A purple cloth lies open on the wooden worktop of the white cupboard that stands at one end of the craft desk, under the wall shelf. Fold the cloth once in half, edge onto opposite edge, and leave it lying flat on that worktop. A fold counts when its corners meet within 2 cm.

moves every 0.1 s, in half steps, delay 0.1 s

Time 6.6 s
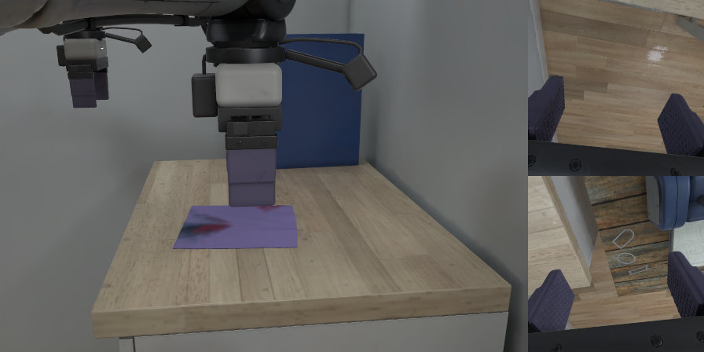C517 R495536364500600500509500400094e447492297 L419533484500600500508500400094e340498503

hold
B500504501
B500514503
B500529505
B499543508
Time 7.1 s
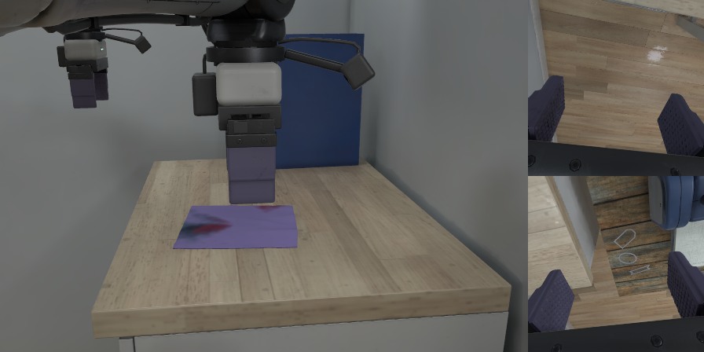C517 R494536367500600500509500400094e447492300 L418533487500600500509500400094e340498505

B499554510
B500561512
B501565512
B501564512
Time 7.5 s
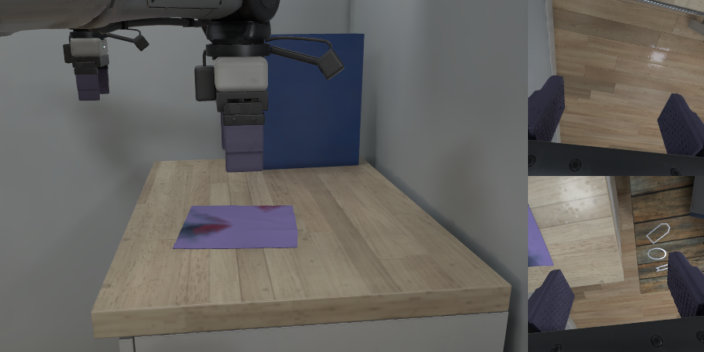C517 R491536395500600500512500401094e447492323 L412533512500600500512500401094e334498525

B501558511
B502549510
B502537507
B501524505
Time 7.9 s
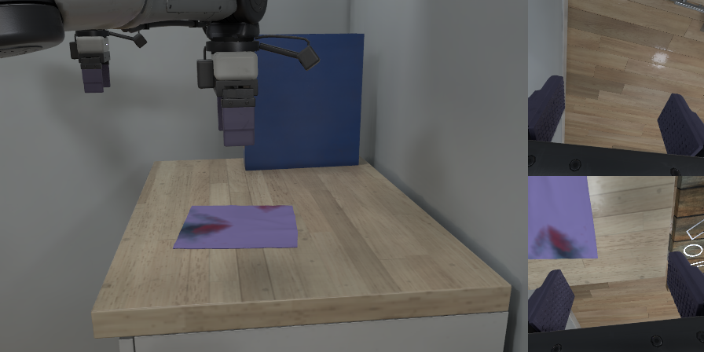C517 R488536423500600500515500401094e446492351 L405533538500600500515500401094e326498549

hold
hold
hold
hold
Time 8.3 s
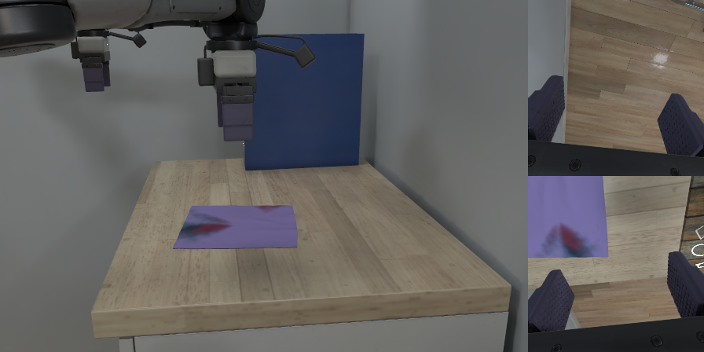C517 R488536427500600500516500401094e446492358 L404533542500600500515500401094e324498556

hold
hold
hold
R500500500500502500497 L502500498500502500497
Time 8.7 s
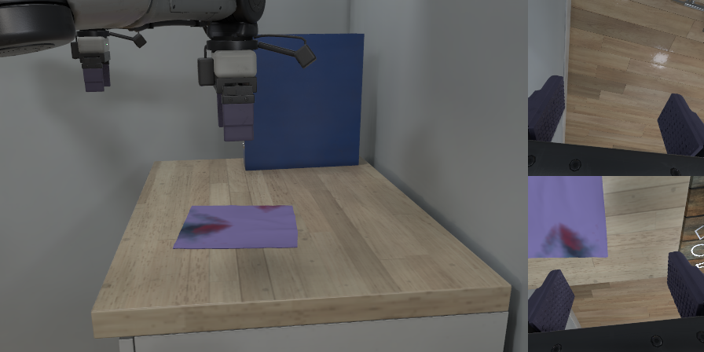C517 R488536427500600500516500401094e446492358 L404533542500600500515500401094e324498555

R496500503500518500500 L507500493500506500500
R494500503500536500491 L516500485500512500491
R490500502500558500500 L526504475500520500500
R488502502500578500492 L535504465500528500492e571598500
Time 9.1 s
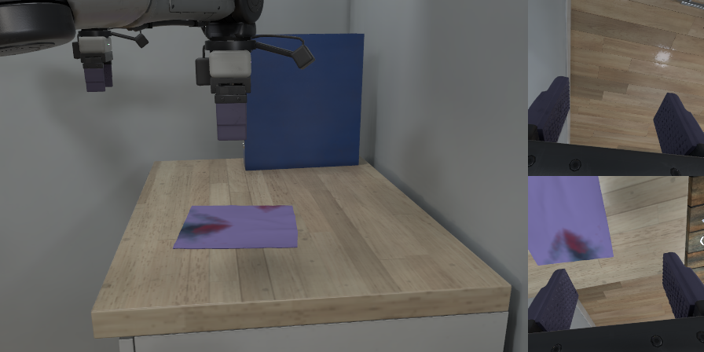C517 R487536428500600500492500400085e446492357 L407533539500600500507500400085e330509556

R485504505500594500500 L541506456500534500500e578576494
R483506507500604500492 L547506453500538500493e574546493
R479508508500610500500 L549510453500538500500e570528492
R481508507500610500493 L547510453500538500492e563516491
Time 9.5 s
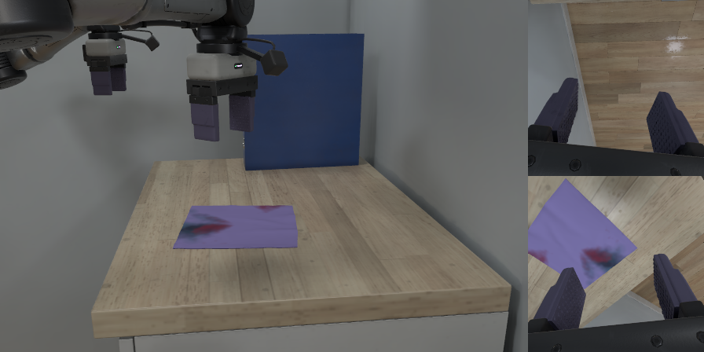C517 R484537429500600500436500423069e445491357 L415534531500600500485500401070e342520555

R481512507500610500500 L546514451500540500500e559508490
R481516507500610500492 L546516451500540500492e559502488
R481518505500612500500 L549518453500538500500e555498488
R481518505500612500492 L549522453500538500493e551494489
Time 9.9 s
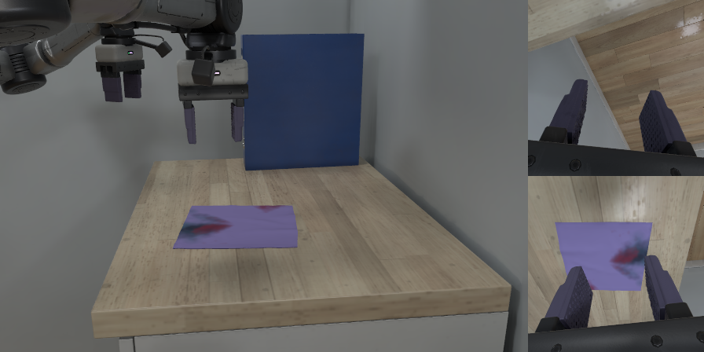C517 R480540431500600500400500492054e445489357 L424537521500600500458500409054e355522553

R481520507500610500500 L547524453500538500500e551492487
R481522507502610500493 L546524451498540498492e550490485
R481524507500612500500 L548526451498540498500e548486485
R483526505500612500492 L547528453500538500492e551496481
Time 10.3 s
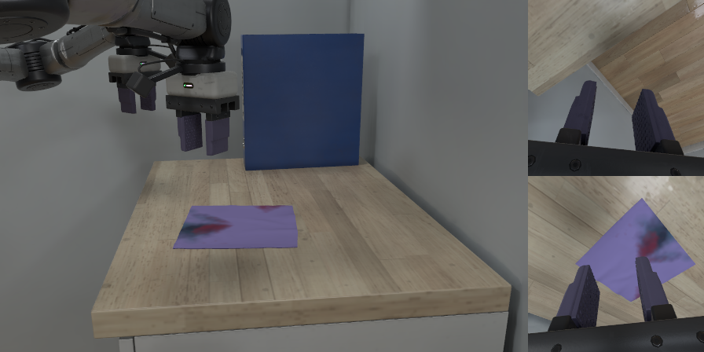C517 R476544432500600500424500565039e445488357 L434542511500600500434500425039e366520550

R481528507500610500500 L547532453500538500500e553510476
R481530505500610500495 L548534451500540500495
R481532505500612500500 L546536451500540498500
R483534507500612500500e496490511 L547538453500538498500
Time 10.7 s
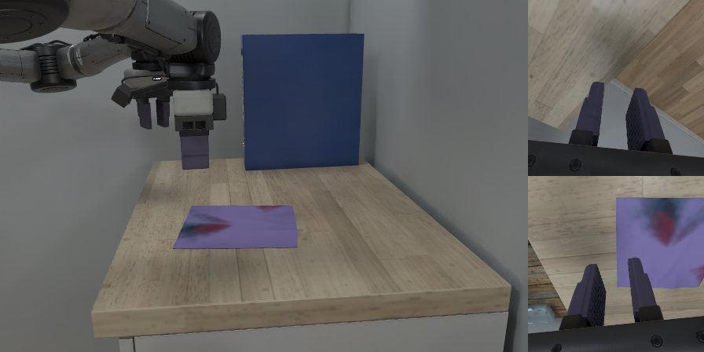C517 R472550433500600500493500600026e445488358 L444548501500600500416500446025e377521545

R481538507500612500500e496492513 L547542453500538500500
R481538507500610500500 L546544451500538500500
R481542507500612500500 L548546451500540500500
R481542505500610500500 L547546453500540498500
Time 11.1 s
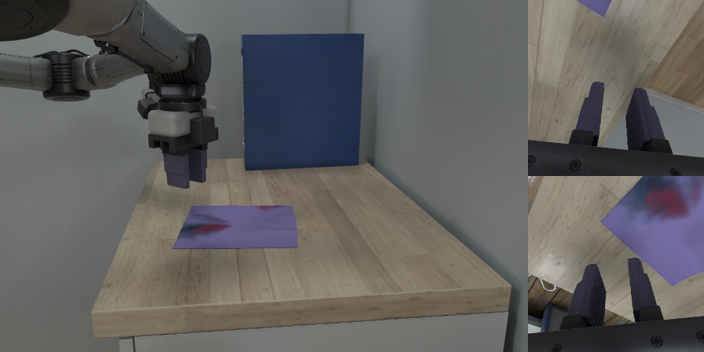C517 R468558435500600500566500575026e444487360 L454557491500600500404500471025e387526538

R483540505500600500500 L543544458500536498500
R485536505500590500500 L538540463500530500500
R489530506500570500500 L529532470500524500500
R492522503500552500500 L520524478500518498500
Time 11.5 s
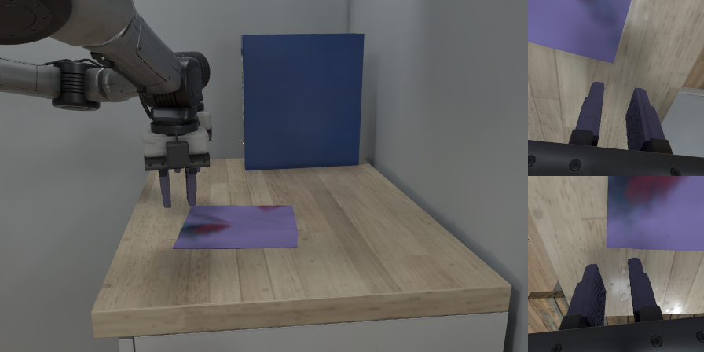C517 R465566436500600500599500516026e444487364 L462566483499600500400499495025e396530530

R494512503500528500500 L510514488
R496504501 L503504495500502500500
hold
hold
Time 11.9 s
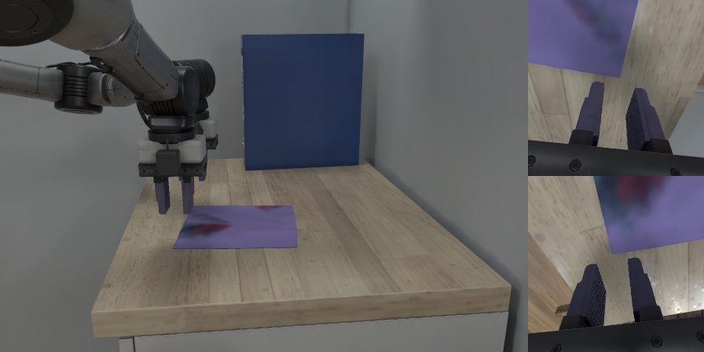C517 R464568436500600500600500499026e444487365 L464568480500600500400500501025e398532528

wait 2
R501516504 L501516496
R501532508 L501532492
R499546508 L498548488
R499550508 L498550490
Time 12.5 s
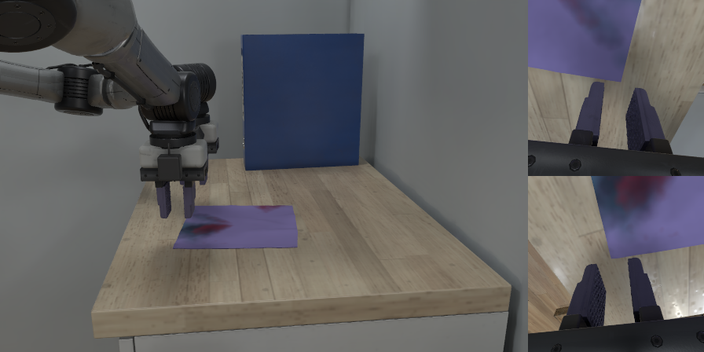C517 R464571437500600500600500499026e444490366 L465571480500600500400500501025e398533527

R499548504 L501548494
R500540502 L500540498
R502528500 L500530500
R500520500 L500522500
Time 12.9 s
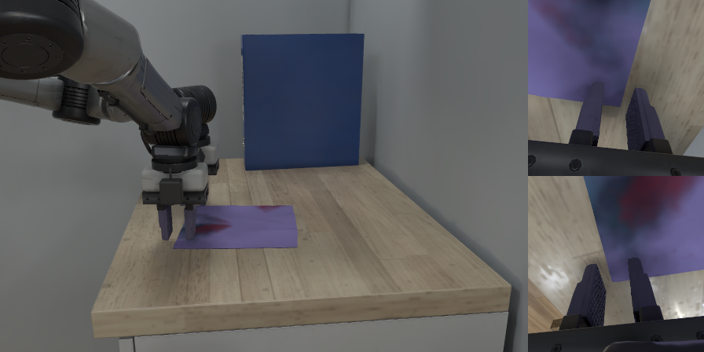C517 R464581438500600500600500499026e444496369 L464581478500600500400500501025e398537526

R500512500
hold
L498506500
hold
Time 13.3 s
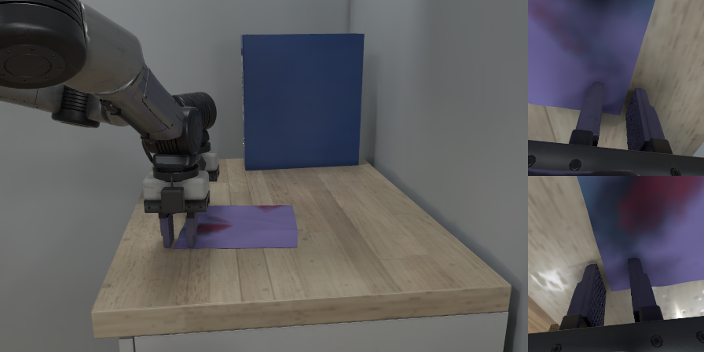C517 R464583438500600500600500499026e444497369 L465583478500600500400500501025e398538525

R498502500500500500494 L498504500500500500494
R502502500 L500504500
R504502499500500502487 L504504499500500502487
R508502499 L508502501
R508502499500500500478 L508502499500500502475
R506504499 L506504499
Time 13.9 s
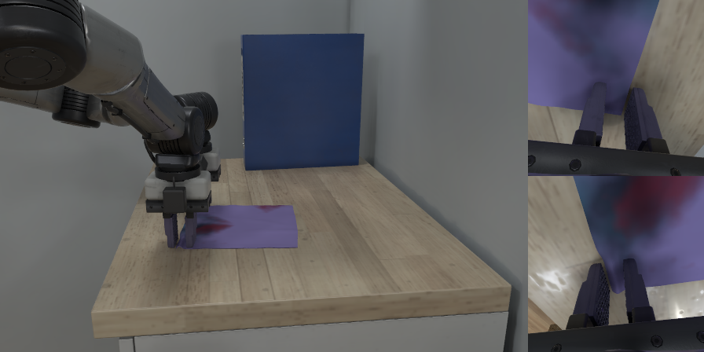C517 R465583438500600500600500499014e444498369 L466583478500600500400500501017e398538525

R506502499 L506504499
hold
hold
hold
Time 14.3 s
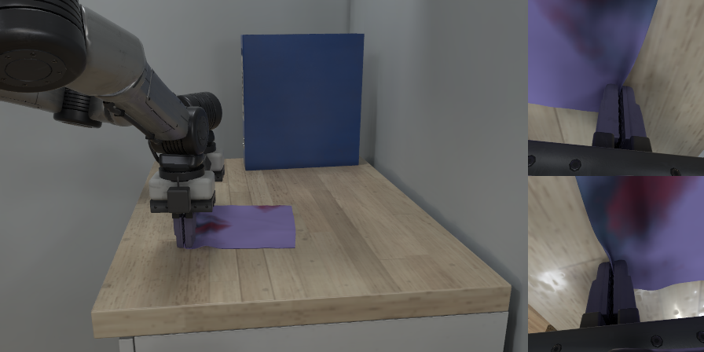C517 R467583438500600500600500499002e444498370 L467583478500600500400500501002e399538524

R502488500 L500488500
R506472499 L504472499500500498500
R518450499501500496500 L518450501499500494500
R535438500500500490500 L536438500498500490500e518464497
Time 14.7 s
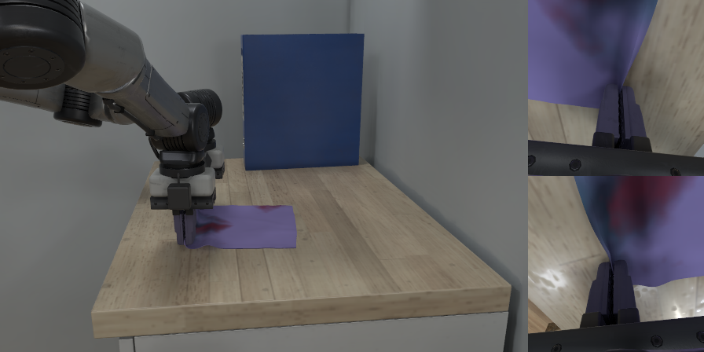C517 R467581438500600500600500499002e444497369 L467580478500600500400500501002e400537524

R557434500500500486500 L559434498500500486500
R573442501499500482500 L573442497501500482500
R579458500500500480500 L579458496500500480500
R573476499500500480500 L571476498500500480500
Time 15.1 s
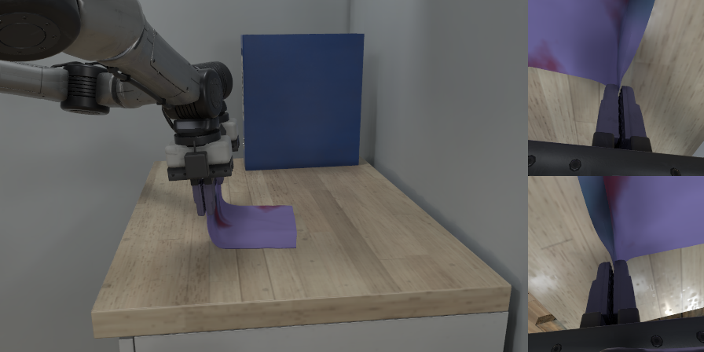C517 R480567438511599500599489499002e443490369 L480567478511599500401511501002e406529520

R544490498500500486500 L545490500500500486500
R516498499 L518498501
L502500502
hold
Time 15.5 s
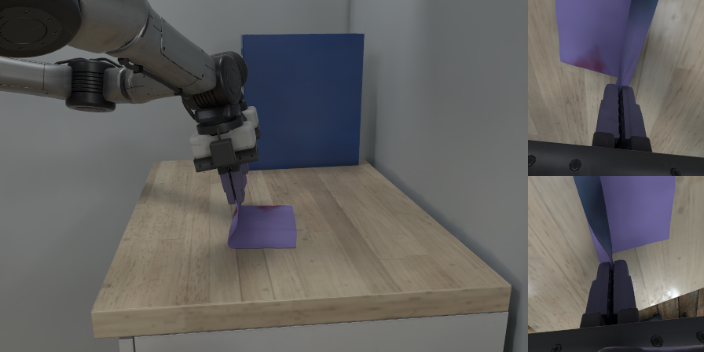C517 R487565438519598500598481499002e443490371 L488565478519598500402519501002e408529517

hold
hold
hold
hold
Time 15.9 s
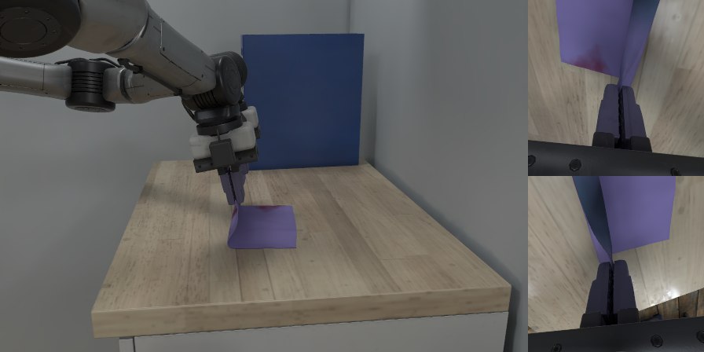C517 R487565438519598500598481499002e443490371 L488565478519598500402519501002e408529517

R524504500501500494500 L526504497501500492500
R549508500500500486500 L552508497500500486500
R563522499499500482500 L568520494499500482500
R563532501500500480500 L566532496501500482500
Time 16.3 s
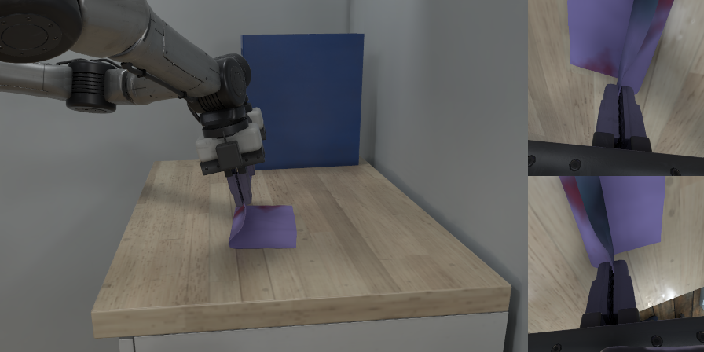C517 R492566438523597500597477499002e443492372 L493566477523597500403523501002e410529515

R553546499501500484500 L554548496501500484500
R538552499500500488500 L538552497500500488500
R524550500 L524552498501500492500
R511540502499500496500e499540506 L512540498e498514490
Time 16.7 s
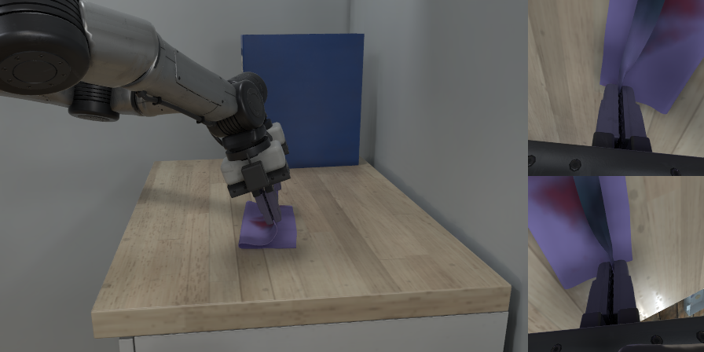C517 R503574438533594499594467499002e442501376 L504574477533594500406533501002e413533508

R504524499 L504526501500500498500
hold
R502500500
hold
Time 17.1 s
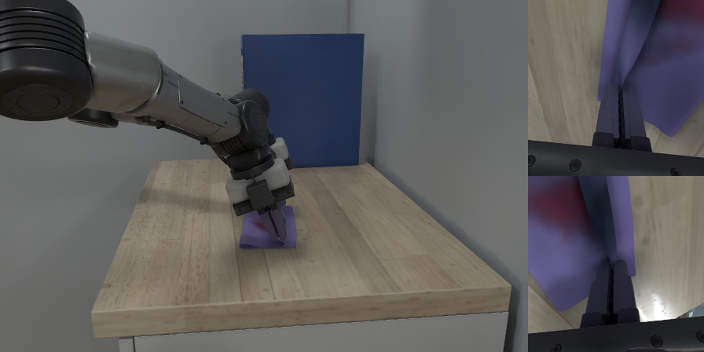C517 R504580438535594499594465499002e442507377 L506580477535594499406535501002e413535507

R500500500502500500534 L500500500500500500534
hold
hold
hold
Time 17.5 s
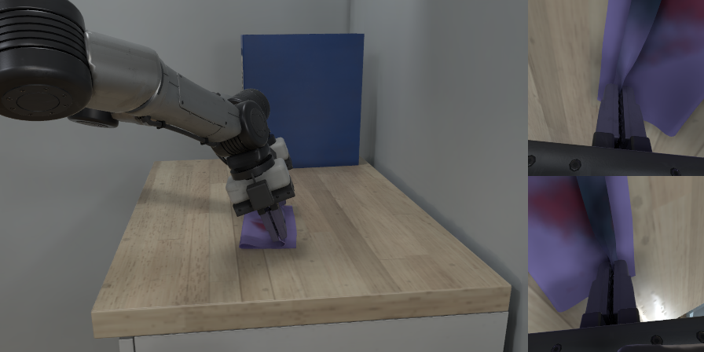C517 R504580438535594500594465498007e442506377 L506580477535594499406535501002e413535507

hold
hold
hold
hold
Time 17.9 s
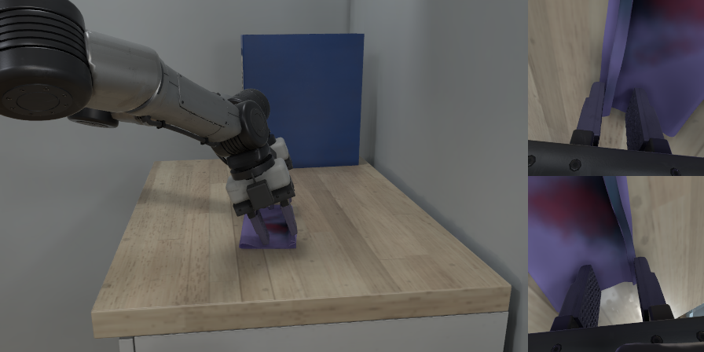C517 R504580438535594500594465498036e442506377 L506580477535594499406535501029e413535507

R500498502500500500519 L500496500500500500519
R500484502 L500482500
R498464500500500500534 L498464500500500498525
R495438495 L495440505
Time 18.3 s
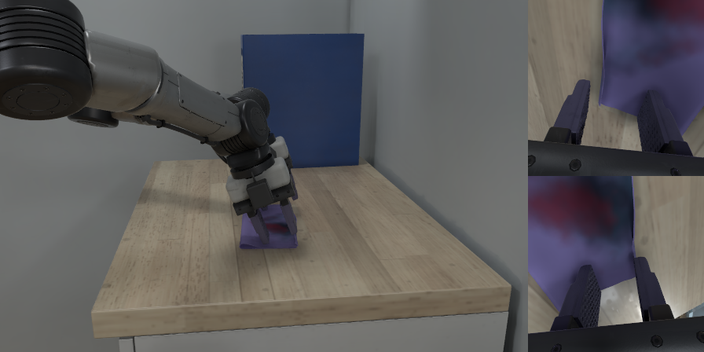C517 R504578438535594500594465498043e443504376 L506577477535594499406535501058e413533507

R486420488498500500537 L486422511500500500522
R465410476 L466408524
R447408465500500500528 L447408536500500502515
R436418459 L437418544
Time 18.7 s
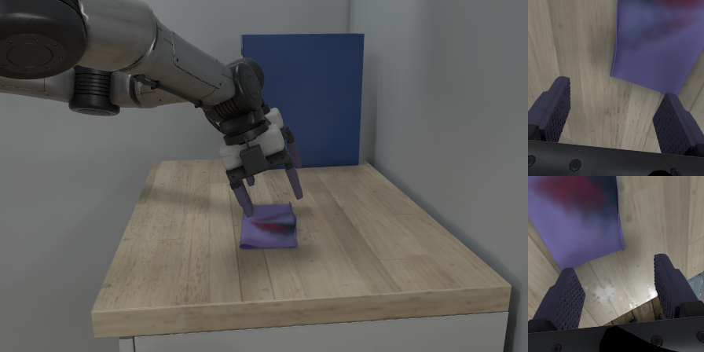C517 R500561434535594499594465499079e443488367 L501561480536593499407536501089e410527516

R436432461 L438434541
R459462473 L460460527
R484486489
L500500500
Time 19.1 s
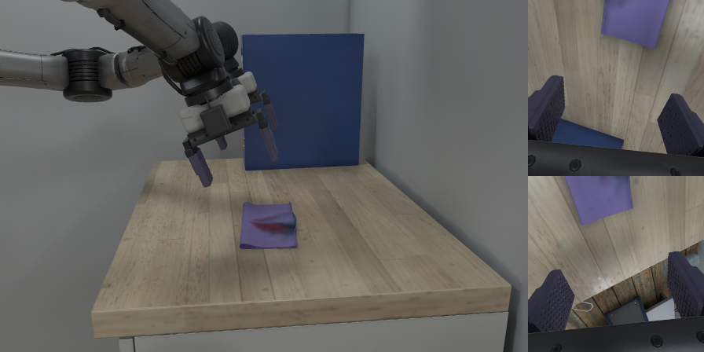C517 R489550428536593500593464499094e442477359 L491550487535594500406535501094e404524524

hold
hold
hold
hold
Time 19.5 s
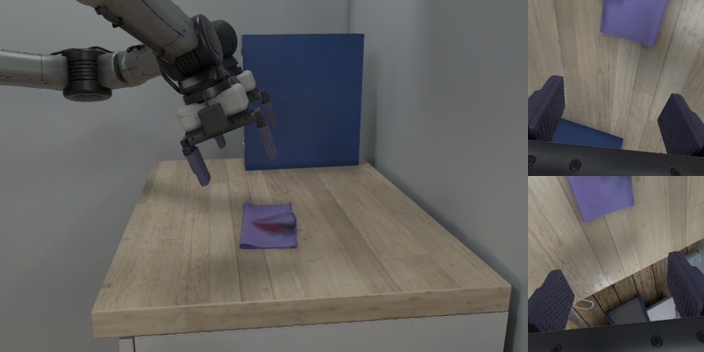C517 R489550428535594500594465499094e442477358 L491549487535594500406535501094e404524524

L500500500
hold
hold
hold
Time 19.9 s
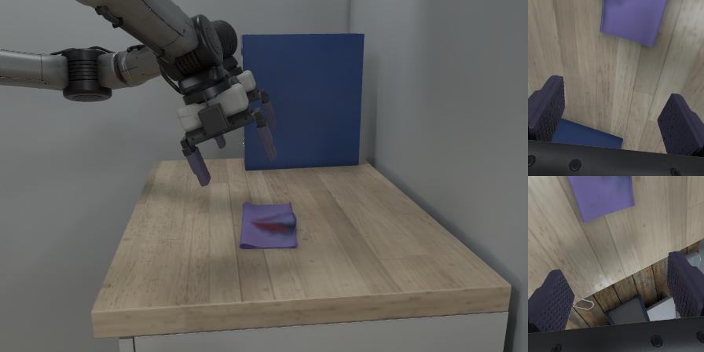C517 R489550428535594500594465499094e442477358 L491550487535594499406535501094e404524524

hold
hold
hold
hold
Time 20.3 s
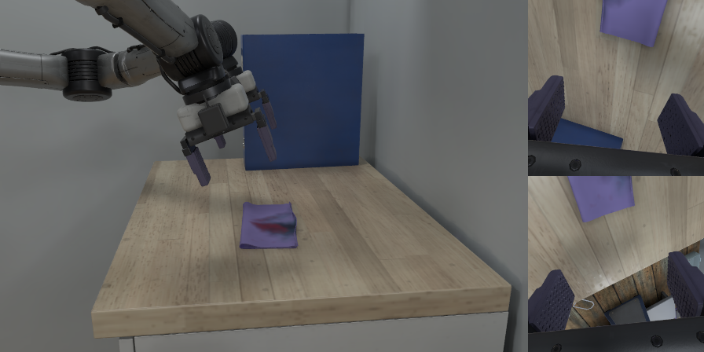C517 R489550428535594500594465499094e442477358 L491550487535594499406535501094e404524524

done
